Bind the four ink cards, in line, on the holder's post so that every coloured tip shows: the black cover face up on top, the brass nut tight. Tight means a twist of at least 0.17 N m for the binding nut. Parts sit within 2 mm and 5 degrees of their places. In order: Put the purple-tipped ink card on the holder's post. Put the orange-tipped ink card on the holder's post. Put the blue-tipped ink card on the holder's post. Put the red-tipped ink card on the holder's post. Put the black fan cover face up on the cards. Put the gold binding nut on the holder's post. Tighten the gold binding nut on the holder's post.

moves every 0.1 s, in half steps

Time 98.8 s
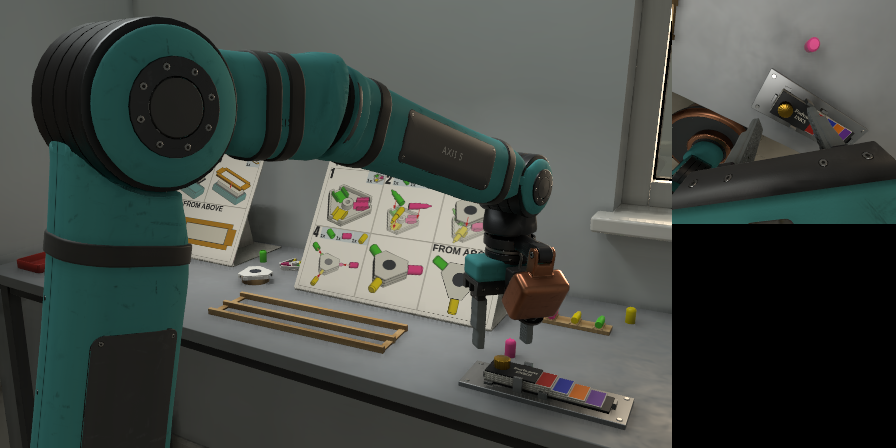C513 R559593462500600500597500523064

R471420473500500500511
R468434470
R473454473500500500505
R480470481
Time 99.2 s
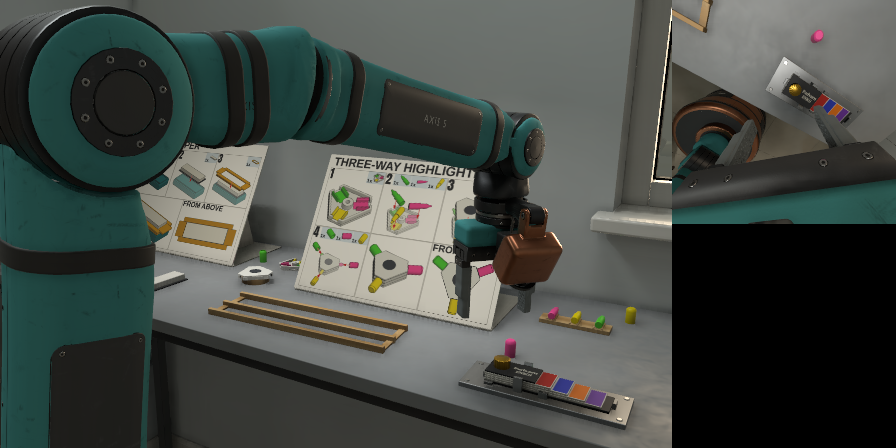C513 R554581457500600500597500523080

R488484489
R493492494
hold
hold
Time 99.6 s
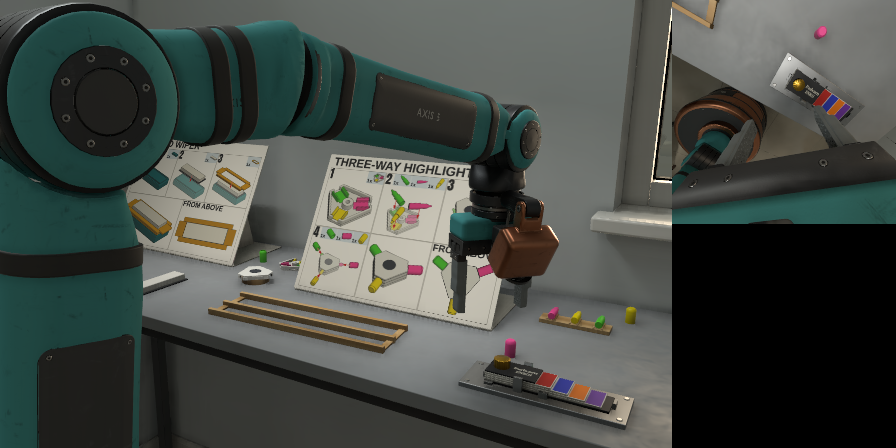C513 R552579456500600500597500523080

hold
hold
hold
hold
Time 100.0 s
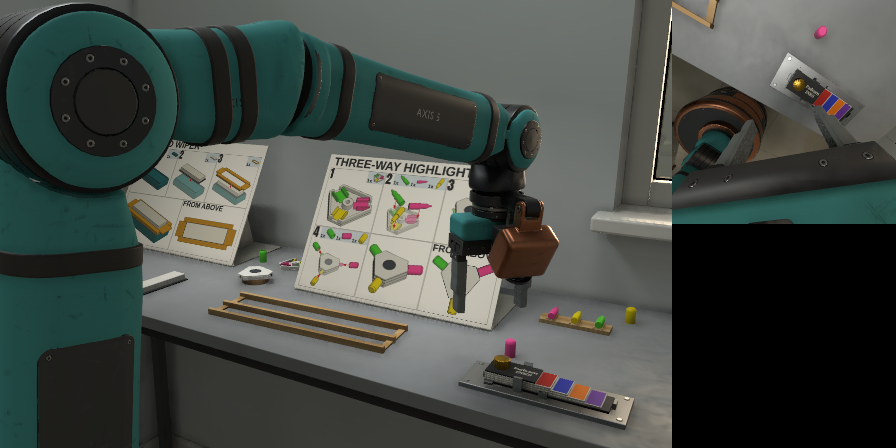C513 R552579456500600500597500523080

hold
hold
